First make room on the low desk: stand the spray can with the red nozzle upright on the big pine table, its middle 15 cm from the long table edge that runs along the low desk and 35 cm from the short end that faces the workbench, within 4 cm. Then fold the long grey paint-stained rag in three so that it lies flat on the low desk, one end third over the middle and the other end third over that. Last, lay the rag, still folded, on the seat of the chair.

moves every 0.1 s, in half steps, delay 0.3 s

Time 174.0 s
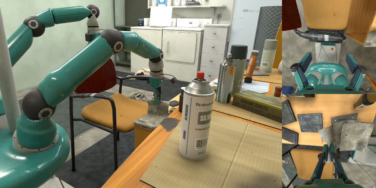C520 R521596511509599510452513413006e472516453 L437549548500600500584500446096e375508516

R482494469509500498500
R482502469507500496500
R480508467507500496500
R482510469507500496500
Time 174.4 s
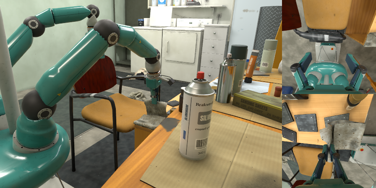C520 R517595504510598517451520415006e469509444 L437549548500600500584500446096e375508516

R483512470507500496500
R484514472507500496500
R485516473507500496500
R488520476506500495500
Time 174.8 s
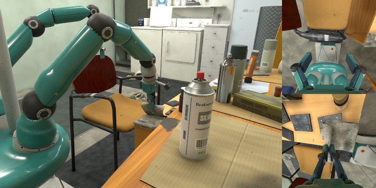C520 R513598497513597523452526416006e466504437 L437549548500600500584500446096e375508516

R489524478506500495500
R492522481506500498500
R494520484504500499500
R494516490
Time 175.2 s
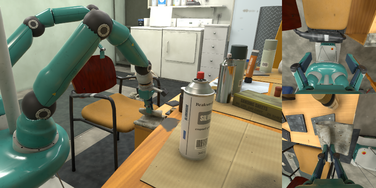C520 R510603492516595527453532418006e465503433 L437549548500600500584500446096e375508516

R496512493502500499500
hold
R499498498
hold
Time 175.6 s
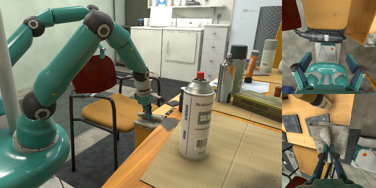C520 R510608490517594530453534418006e466503432 L437549548500600500584500446096e375508516

hold
R497498497
R495500494
R495500494
R498498494
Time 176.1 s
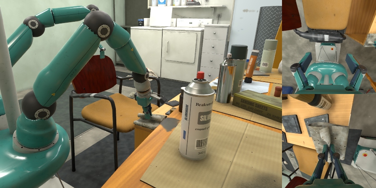C520 R509608489517594530453534419006e466503432 L437549548500600500584500446096e375508516

hold
R499498498
hold
hold
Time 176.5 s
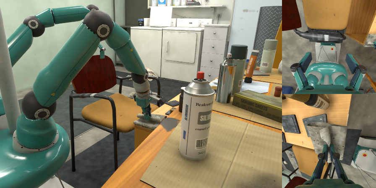C520 R509608488517594530453534419006e466503431 L437549548500600500584500446096e375508516

hold
R499494498500500500509
R499494498500500500523
R497492497
R496488495500500500536
R495482491
R494478490500500500517
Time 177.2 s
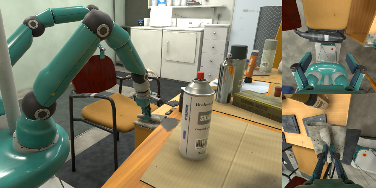C520 R508608488517594530453534419019e466503431 L437549548500600500584500446096e375508516

R491472486498502501500
R486466483497504503500
R485460479496504501500
R485462476496504501500
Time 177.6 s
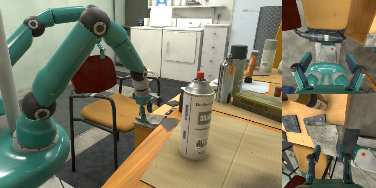C520 R507604486517594529453534419050e463501428 L437549548500600500584500446096e375508516

R486470477497502503500
R489478483497502503500
R494488490497500503500
hold
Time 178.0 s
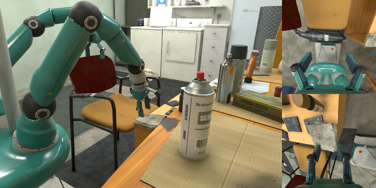C520 R504597481516595526450531419050e457497424 L437549548500600500584500446096e375508516

hold
R500496500
hold
hold
